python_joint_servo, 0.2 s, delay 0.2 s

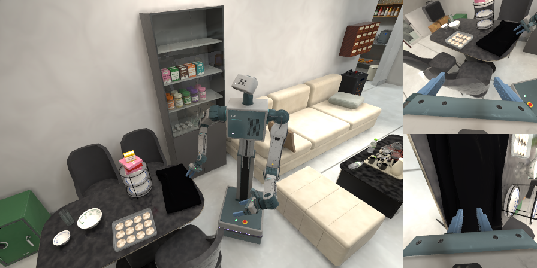R joints -47 27 113 -29 -53 0, 214 -484 823, 42 -54 -73, 45 -58 68, 31. L joints 35 -5 78 54 -102 -90, 665 28 1099, 1 -83 -56, -94 19 -29, 110. Torso joints 915. Camera 1448 114 2162, -79 -28 -55, -28 96 -8
right.servo_j([-0.824, 0.472, 1.967, -0.512, -0.929, 0.008])
right.gripper.move(0.031)
left.servo_j([0.619, -0.079, 1.359, 0.935, -1.776, -1.573])
left.gripper.move(0.110)
torso.move(0.915)

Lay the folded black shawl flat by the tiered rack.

right.servo_j([-0.865, 0.739, 1.975, -0.011, -0.948, -0.050])
right.gripper.move(0.050)
left.servo_j([0.618, -0.078, 1.359, 0.937, -1.775, -1.574])
